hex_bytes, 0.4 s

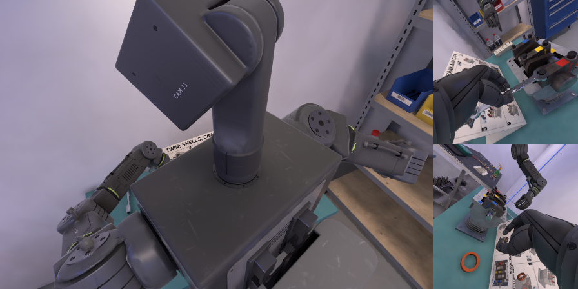R 175 735 569, -25 97 -6, -94 -25 -23, 11, tips 12 23 105, 13 56 105, 6 37 62, -8 34 55, -18 33 50. L -162 750 526, 8 97 -22, -91 -1 -41, 16, tips 12 -31 105, 17 -60 105, 3 -59 105, -12 -54 102, -24 -64 92. Base. Camera 976, -3 72 70, 100 4 0

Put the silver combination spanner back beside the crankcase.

800800800800800800DE6800800800800800800800800800800800800800800800800800800800800800CF07F37F580080080080080080080080D8087F2800800800800800800
